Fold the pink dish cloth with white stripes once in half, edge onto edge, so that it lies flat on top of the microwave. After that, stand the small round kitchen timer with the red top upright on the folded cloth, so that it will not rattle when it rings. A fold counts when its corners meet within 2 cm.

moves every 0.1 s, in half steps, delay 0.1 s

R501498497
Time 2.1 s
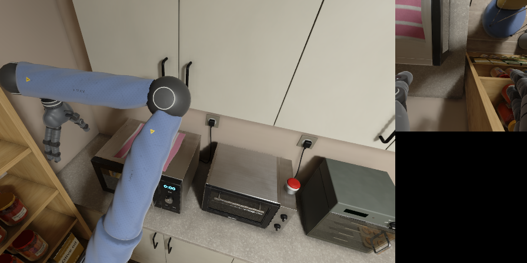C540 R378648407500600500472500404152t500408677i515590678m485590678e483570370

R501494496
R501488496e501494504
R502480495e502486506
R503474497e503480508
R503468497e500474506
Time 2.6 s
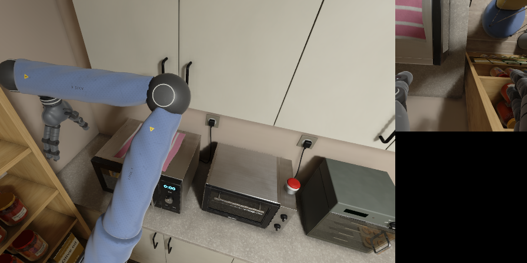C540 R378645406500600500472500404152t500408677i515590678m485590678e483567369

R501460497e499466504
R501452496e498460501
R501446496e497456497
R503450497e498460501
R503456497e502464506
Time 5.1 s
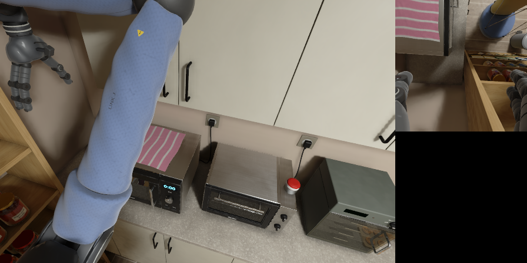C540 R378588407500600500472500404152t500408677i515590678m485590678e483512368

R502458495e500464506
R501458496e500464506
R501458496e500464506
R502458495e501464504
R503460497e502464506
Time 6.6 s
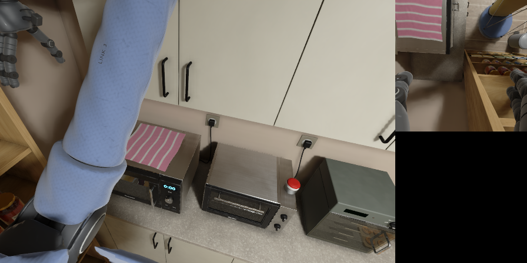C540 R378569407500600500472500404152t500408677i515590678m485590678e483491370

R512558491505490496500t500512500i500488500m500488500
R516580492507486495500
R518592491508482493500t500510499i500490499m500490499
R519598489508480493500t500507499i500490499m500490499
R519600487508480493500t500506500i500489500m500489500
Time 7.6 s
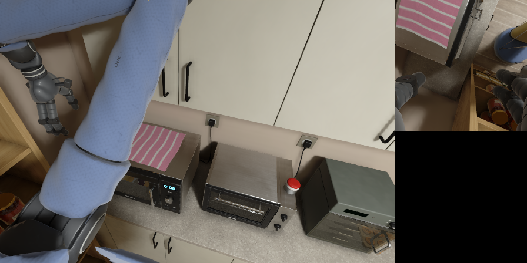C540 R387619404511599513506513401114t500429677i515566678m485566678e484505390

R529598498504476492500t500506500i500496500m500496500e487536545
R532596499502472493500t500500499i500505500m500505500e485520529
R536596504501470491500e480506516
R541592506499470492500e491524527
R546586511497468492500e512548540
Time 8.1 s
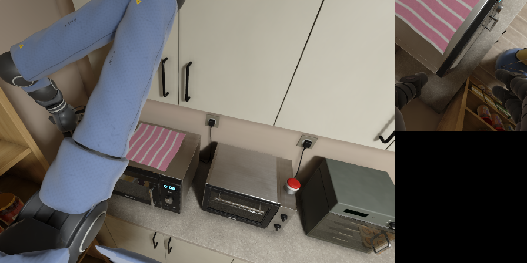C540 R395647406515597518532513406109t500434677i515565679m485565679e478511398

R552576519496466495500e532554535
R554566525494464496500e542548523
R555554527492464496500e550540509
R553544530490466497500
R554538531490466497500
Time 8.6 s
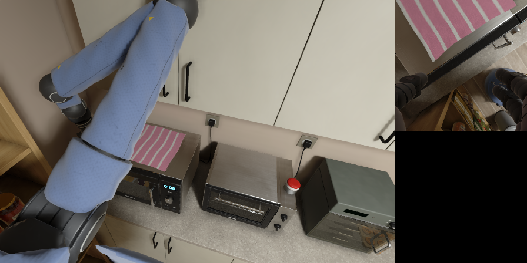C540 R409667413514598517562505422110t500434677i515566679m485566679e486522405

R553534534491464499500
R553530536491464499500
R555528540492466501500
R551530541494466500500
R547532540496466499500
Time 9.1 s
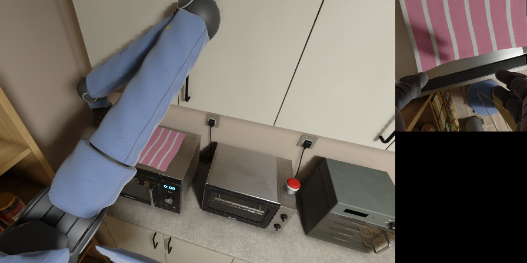C540 R424677424510599511584497447110t500434677i515566679m485566679e500527401

R536540534500472500500e531534504
R525544529504476501500e524542515
R516540522506482498500
R507532514506488498500
R501518504
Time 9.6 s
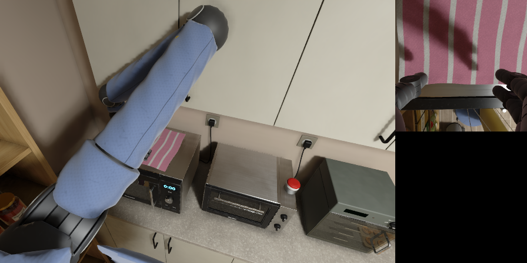C540 R432689433508599514595497468110t500433677i515566679m485566679e506533401

hold
R501496496503500501500
hold
hold
R499498498
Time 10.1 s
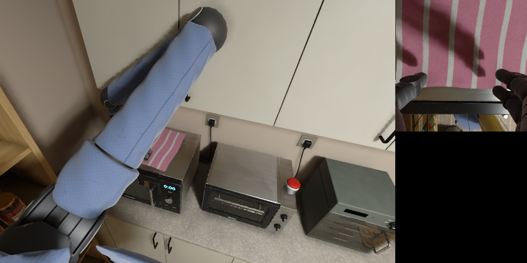C540 R432691433508598516595498469110t500433677i515566679m485566679e506534402

hold
R499496496
hold
R499496496
hold
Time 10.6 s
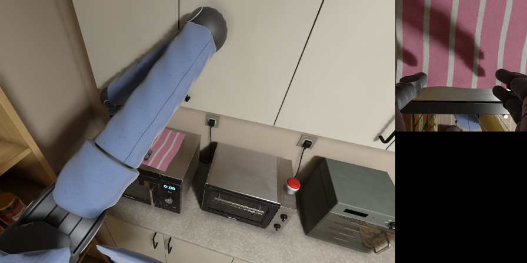C540 R432691433508598516595498469110t500433677i515566679m485566679e506534402

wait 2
Re484490502
Re468472499
Re463468498
R498496494500500500500e463468498
R499496496e461470499
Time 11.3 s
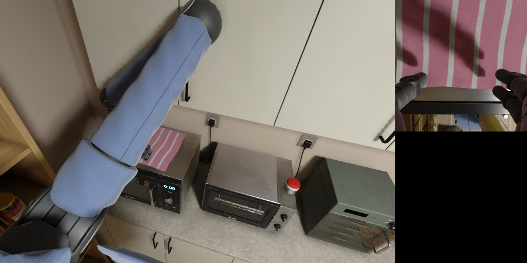C540 R432691433508598516595497469110t500433677i515566679m485566679e500529402

Re461470499
Re461470499
Re461472497
Re459474498
Re457474499
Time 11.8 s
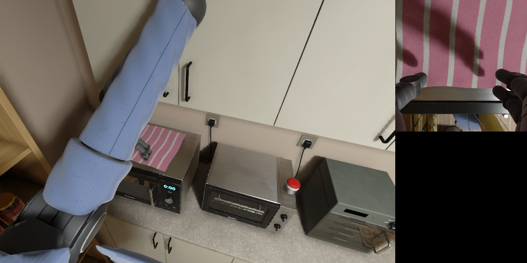C540 R432691433508598516595497469110t500433677i515566679m485566679e489519401

Re457476499
Re457478499
Re454478497
Re452480498
R501498497e453482500
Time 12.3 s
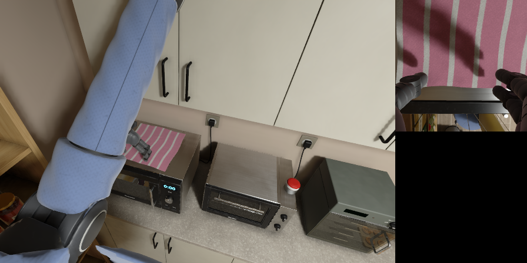C540 R432691433508598516595497469110t500433677i515566679m485566679e476510399

Re451484501
Re451484501
Re451486499
Re460490502
hold
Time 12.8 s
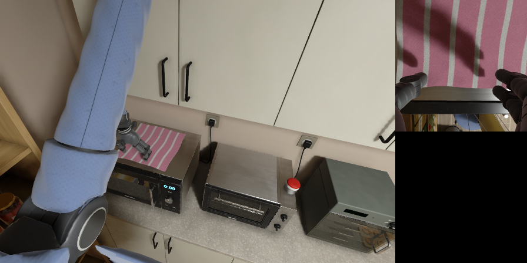C540 R432691433508598516595497469110t500433677i515566679m485566679e461504397

hold
hold
hold
R501502496e517516511
R501506496e530524517
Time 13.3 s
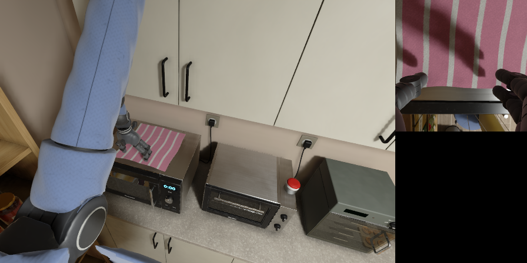C540 R432691433508598516595497469110t500433677i515566679m485566679e459503397

R501506497e532526518
R501504497e526524518
R501506496e514520516
R501506496
R501506497
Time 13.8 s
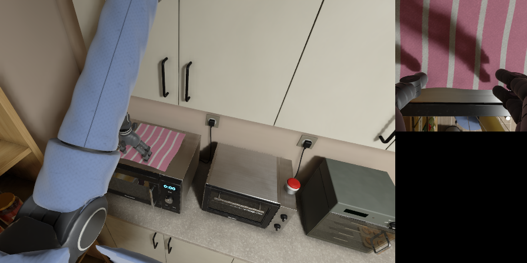C540 R432693433508598516595497469110t500433677i515566679m485566679e465507400

R501504497
R501506497
R503506497
R503506497
R501504497
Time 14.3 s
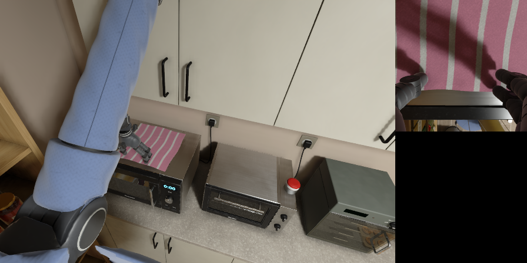C540 R432695433508598516595497469110t500433677i515566679m485566679e465509402

R501504496
R501496496t500499500
Rm500499500
R501498497
hold
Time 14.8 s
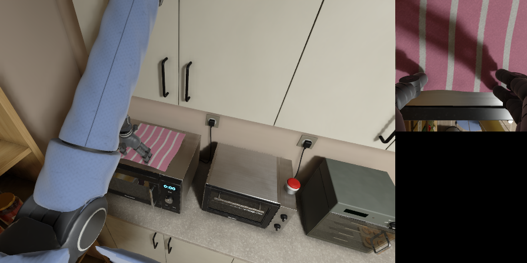C540 R432696433508598516595497469110t500433677i515566679m485566678e465510402

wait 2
R501498497
R501500497
R501502497
hold
R507502495
R516502492500498500500
R529502487500496500500t500501500m500501500
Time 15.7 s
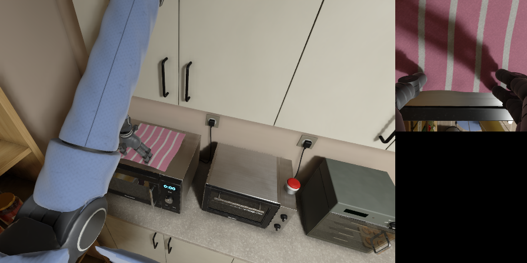C540 R432696433508598516595497469111t500432677i515566679m485564678e466510402

R541502483500494500500t500502500m500502500
R549502482500492500500
R551502482502492499500t500503500m500503500
R553502481502492499500t500503500
R553502481500492500500m500503500
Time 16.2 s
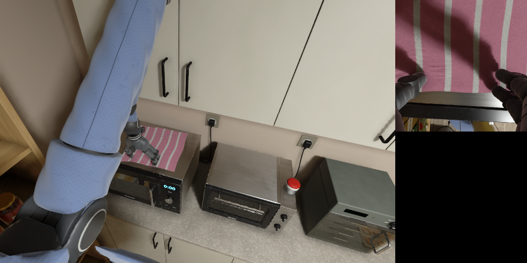C540 R443696429507598516597497476111t500432676i515566679m485565678e471508398

R553502481500494500500
R551502482500494500500t500503501
R547502483500492500500
R541502483502494499500m500502500
R535502485502496499500
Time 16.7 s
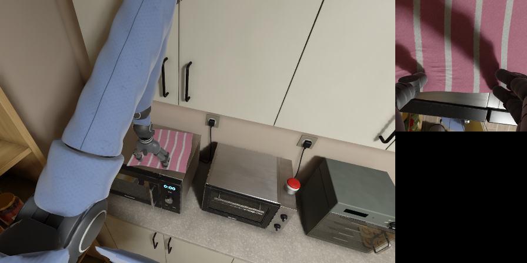C540 R456696425505598516598498482110t500433677i515566679m485566678e478506393

R529502487500496500500
R521502492
R511502494
hold
hold
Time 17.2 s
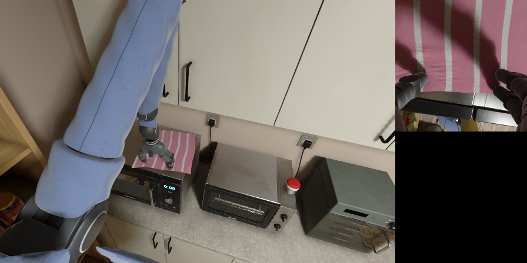C540 R461696424505598517599498484110t500433677i515566679m485566678e482505390

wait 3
Rm500501501
hold
R503494497502500499500t500505500i500496500m500495501
R512482491506502500500t500512500i500490500m500489500
R525472487511506502500i500489500
R543472484514510510500i500489500m500490500
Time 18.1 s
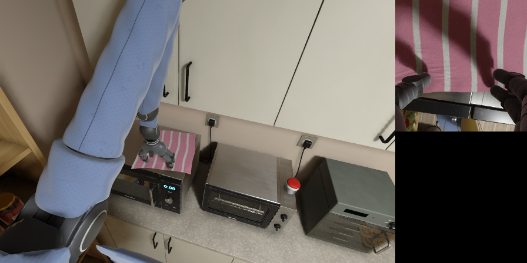C540 R463694423505598520598498483095t500441677i515559679m485559679e482503388

R557480481516510520500t500504500i500489500m500489500e588498438
R566488482513510525500t500503500i500489500m500489500e594506436
R565496487510512528500t500505500i500488500m500488500e560506459
R560498489506510528500t500510500i500490500m500489500e519504489
R552494492503508525500t500511500i500494500m500495500e510506498
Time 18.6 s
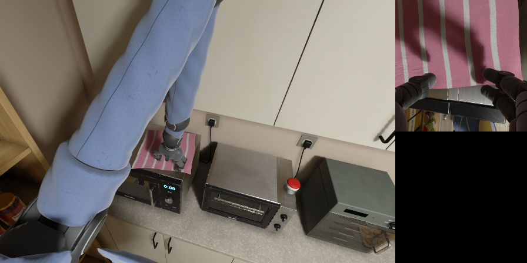C540 R479690419488594531594520473072t500449677i515543679m485543679e500501372

R543492491502508523500t500502500i500499500e511508502
R539490490501506519500t500511498i500489498m500489498e510512509
R531492491499504515500t500505500i500498500m500498500e507512512
R523494494500504511500t500509499i500493499m500494499e507512512
R511496494t500500501i500504500m500504500e505510509
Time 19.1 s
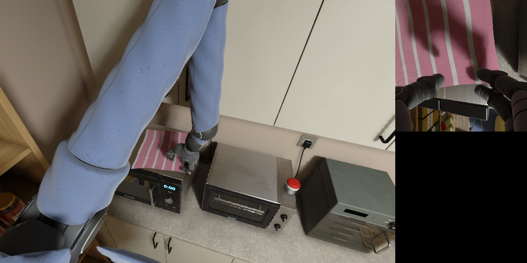C540 R490689417473591532587537468050t500462676i515534678m485535678e502501372

Ri500503500m500503500e503508508
R496498499500500500500
hold
R501496497499500503500e500508513
R518496496496500508500e497512520
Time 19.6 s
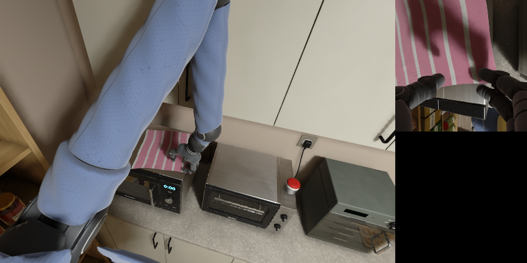C540 R491689417472590533586538467053t500462677i515537678m485537678e502502372

R534494494495500515500e496520531
R547494494493500522500e503534544
R555498493492500524500e515548552
R549512495494500525500e537566550
R537526497496500525500e563572528
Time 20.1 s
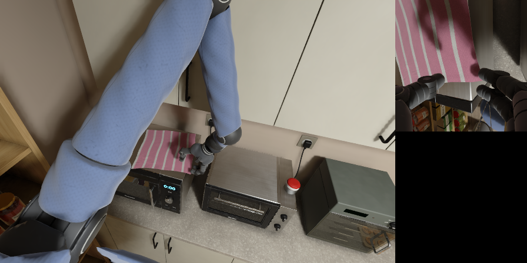C540 R502688416457586527579550465053t500462677i515537678m485537678e502507379

R519534499498498518500
R504534499502498510500
R494528500502500506500
R490520502
hold
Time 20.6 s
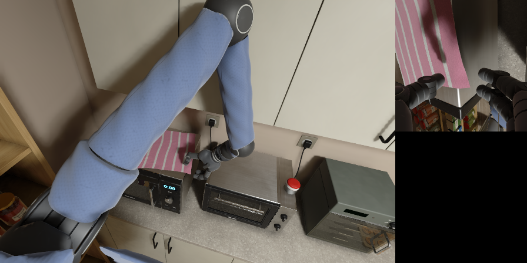C540 R505697416446580526572560465053t500462677i515537678m485537678e515521383

R497500497502500499500
hold
R499498498500500500500
R496500499
R486512503
